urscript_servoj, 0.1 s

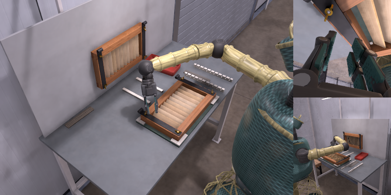R joints 90 11 92 90 -60 -84 -64, 604 235 113, -46 22 -86, -58 -80 11, 33. Torso joints 603. Base. Camera -107 896 1127, 55 -48 -69, -66 -75 0
servoj([1.5768, 0.1840, 1.6080, 1.5738, -1.0464, -1.4690, -1.1117])
rq_move(179)
set_torso([0.603])
set_base([0.000, 0.000, 0.0000])

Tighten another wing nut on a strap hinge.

servoj([1.6009, 0.1927, 1.6066, 1.6625, -1.1046, -1.4616, -1.2257])
rq_move(186)
set_torso([0.602])
set_base([0.000, 0.000, -0.0005])
